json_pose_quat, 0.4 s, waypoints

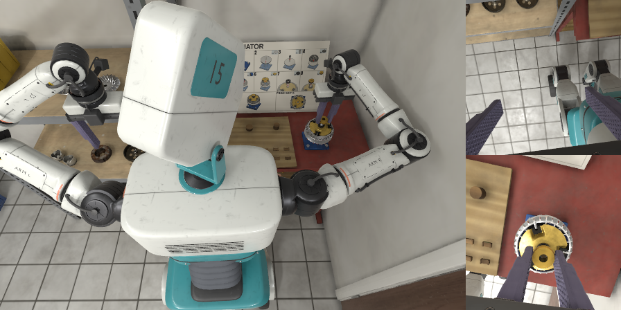R 438 -425 143, 0 0 -100, 3 -100 0, 33. L 231 240 331, 0 0 -100, 0 -100 0, 128. Base. Camera -215 -67 912, 55 0 -83, -4 -100 -2
{"right": {"position": [0.438, -0.425, 0.143], "rotation": [0.001, 1.000, 0.016, -0.002], "gripper": 0.033}, "left": {"position": [0.231, 0.240, 0.331], "rotation": [0.000, 1.000, 0.000, 0.000], "gripper": 0.128}, "base": [0.000, 0.000, 0.000]}

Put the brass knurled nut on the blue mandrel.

{"right": {"position": [0.438, -0.425, 0.136], "gripper": 0.000}}
